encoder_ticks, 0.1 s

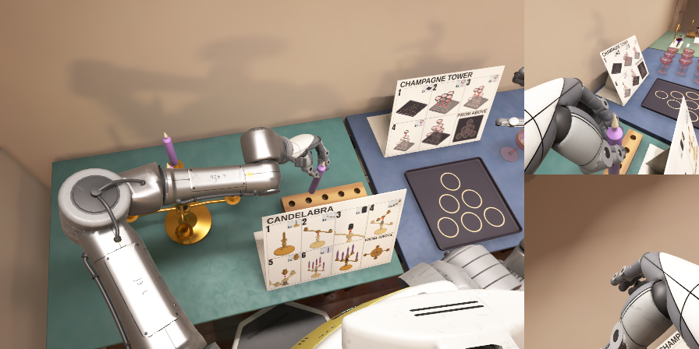R joints -17 37 80 117 -84 62 -137, 316 -593 558, 86 51 -11, 51 -80 30, 104, tips 9 -10 133, 25 112 135, 7 113 135, -11 113 131. L joints 94 30 -93 114 76 -21 65, 446 -219 328, -49 -31 -82, -51 86 -1, 14, tips 16 -35 134, 26 -64 135, 7 -66 135, -11 -47 61. Torso joints 855. Base. Camera 185 170 1123, 36 -28 -89, -50 -86 7
1853,2467,2955,3375,1097,2750,486,104,9,-10,133,25,112,135,7,113,135,-11,113,131,3117,2384,994,3344,2909,1814,2793,14,16,-35,134,26,-64,135,7,-66,135,-11,-47,61,855,0,0,2048

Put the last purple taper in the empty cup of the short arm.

1853,2467,2955,3376,1096,2750,486,104,9,-10,133,25,112,135,7,113,135,-11,113,131,3129,2478,990,3412,2961,1815,2748,0,17,-48,131,25,-57,133,6,-60,133,-11,-46,60,856,0,0,2048
